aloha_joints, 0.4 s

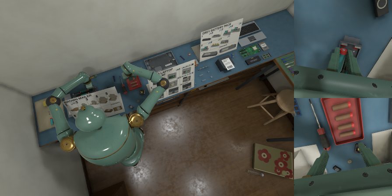R joints 133 62 -109 114 -111 111 13, 465 -304 162, 0 0 -100, 0 -100 0, 73. L joints 117 10 -118 75 136 -83 -9, 578 54 47, -1 0 -100, -100 1 1, 17. Torso joints 223. Base. Camera -105 -274 1354, 29 -8 -95, -34 -94 -2
[2.049, 0.178, -2.058, 1.304, 2.369, -1.456, -0.159, 0.16, 2.320, 1.082, -1.907, 1.983, -1.937, 1.940, 0.234, 0.66, 0.223, 0.000, 0.000, 0.000]

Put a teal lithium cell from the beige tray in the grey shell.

[2.042, 0.174, -2.059, 1.303, 2.361, -1.450, -0.157, 0.09, 2.319, 1.082, -1.907, 1.983, -1.937, 1.940, 0.234, 0.66, 0.223, 0.000, 0.000, 0.000]
